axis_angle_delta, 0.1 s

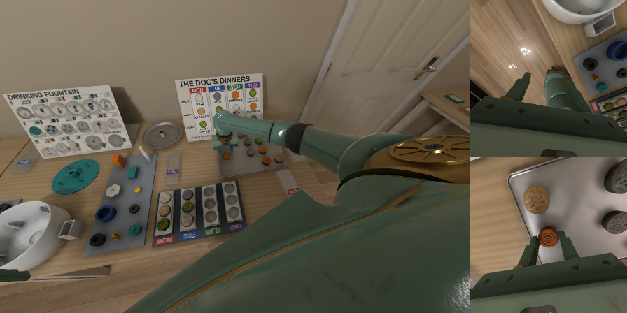R 508 -253 30, 0 0 -100, -39 -92 0, 40. L 349 432 160, 0 0 -100, 40 -91 0, 69. Base. Camera 94 -40 637, 50 -32 -80, -54 -84 0

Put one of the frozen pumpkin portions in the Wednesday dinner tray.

right position: 0.0 0.0 0.1; rotation: 0.40 -0.92 -0.01 0.1; gripper: 3.5
left position: 0.0 0.0 0.0
